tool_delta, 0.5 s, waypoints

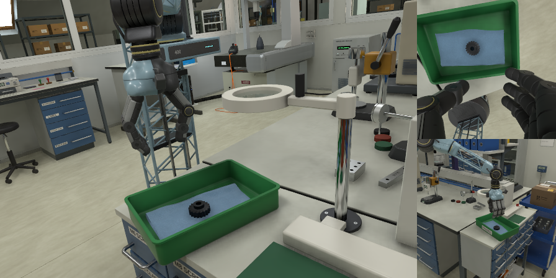R -134 219 633, 0 100 -1, -94 0 -33, 64, tips 0 -44 176, 30 42 178, 0 42 178, -30 42 178. Camera 407, -4 35 94, 99 11 0

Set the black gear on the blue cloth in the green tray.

done
